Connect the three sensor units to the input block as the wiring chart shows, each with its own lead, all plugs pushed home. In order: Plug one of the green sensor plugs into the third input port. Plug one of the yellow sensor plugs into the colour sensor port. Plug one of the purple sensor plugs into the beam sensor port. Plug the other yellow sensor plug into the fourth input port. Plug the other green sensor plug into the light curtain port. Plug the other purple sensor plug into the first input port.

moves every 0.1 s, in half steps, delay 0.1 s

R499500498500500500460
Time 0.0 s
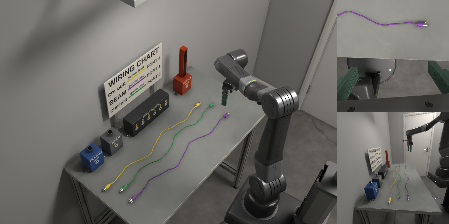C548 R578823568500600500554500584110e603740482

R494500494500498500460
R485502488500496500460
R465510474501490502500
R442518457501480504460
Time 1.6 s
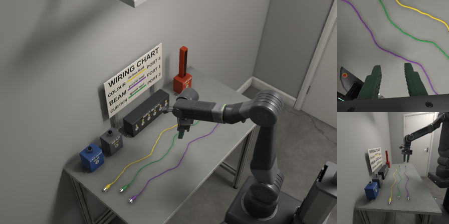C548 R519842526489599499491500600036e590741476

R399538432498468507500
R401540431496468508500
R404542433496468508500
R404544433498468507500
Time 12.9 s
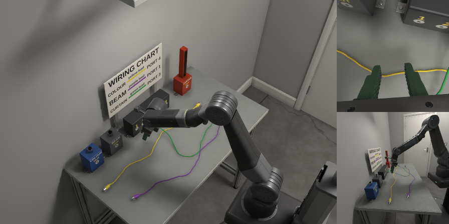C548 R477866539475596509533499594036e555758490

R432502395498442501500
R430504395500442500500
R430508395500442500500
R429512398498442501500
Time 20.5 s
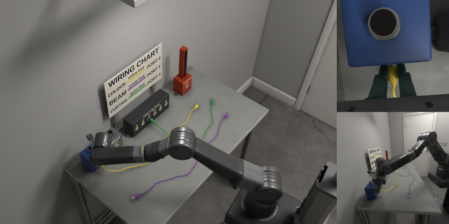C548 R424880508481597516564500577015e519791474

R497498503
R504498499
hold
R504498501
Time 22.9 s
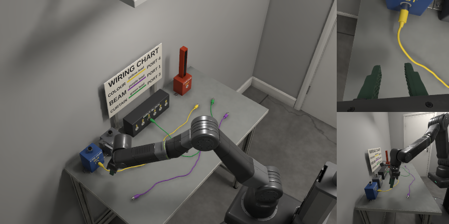C548 R446866490475596509533500594036e540765467

R569516454499440498500
R567524455500440500500
R563532456500442500500
R558538460500442500500
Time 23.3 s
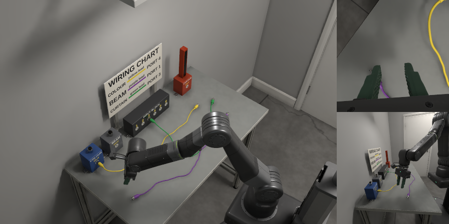C548 R460869480474596498489500599036e549758465

R550544467500446500500
R539544473499452498500
R526534482499466498500
R512520491500480500500
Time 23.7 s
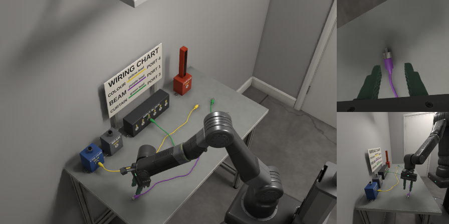C548 R470879472477597488452500588036e549758464

hold
R502500499
hold
hold
R497508499
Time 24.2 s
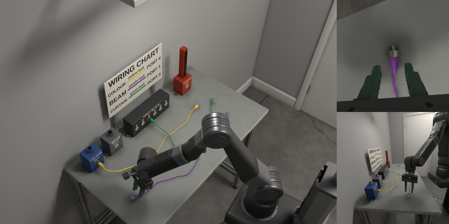C548 R471882471478597486444500583036e548759464

R495518498500504500500
R492526496
R492528496500504500500
R495526498
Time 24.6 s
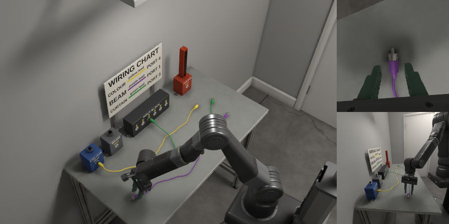C548 R470885471478597486446500584036e545761464

R499522498
R502512499
hold
R503500501
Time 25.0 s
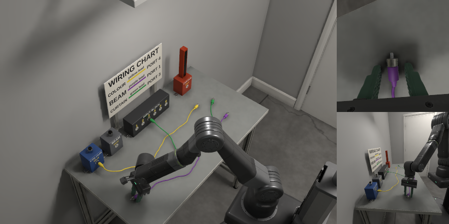C548 R469890470478597487447500585036e542764464

R503500501500500500464
hold
hold
hold
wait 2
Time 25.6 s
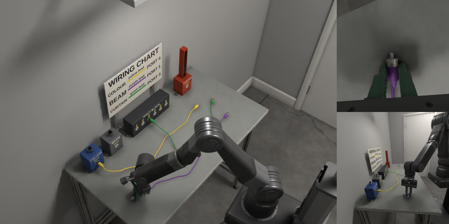C548 R469890470479597486447500585016e542764464

hold
hold
R503490501
R501476504500502500500
R500448519500508500500
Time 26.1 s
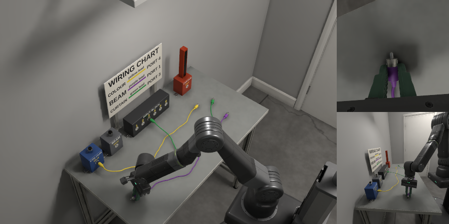C548 R469890470478597486447500585015e542763464

R500430536500516500500
R499434558499534503500
R496452572500550500500
R495470574500556500500
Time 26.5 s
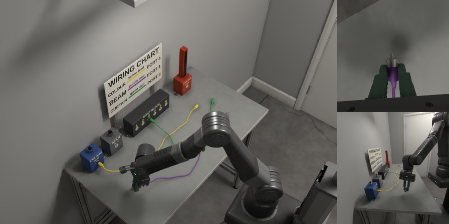C548 R468879475477597488455500589015e549758466

R496482572500556500500
R496490572500558500500
R494494572502558499500
R492498571502558499500
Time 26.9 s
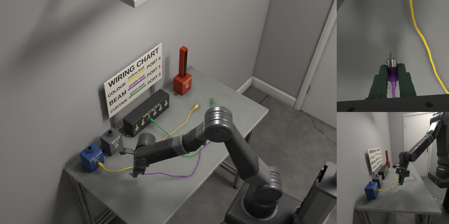C548 R467873493474597499500501600015e550758471

R489500570501558502500
R483506570501558502500
R475510573500556500500
R466514576502548499500
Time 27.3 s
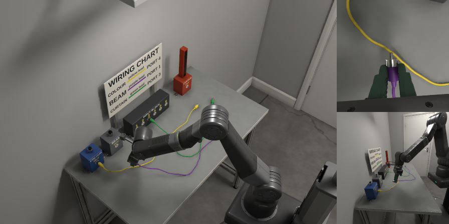C548 R464874508477597510541500591015e546761475

R457518575502536499500
R455518565501520502500
R461516550
R474508533
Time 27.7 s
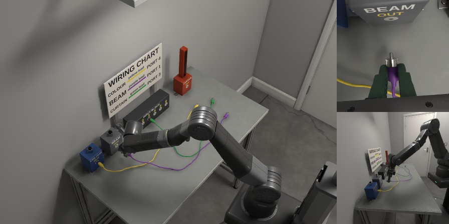C548 R455878524481597516564500576015e537770482

R485504516
R494502506
hold
hold
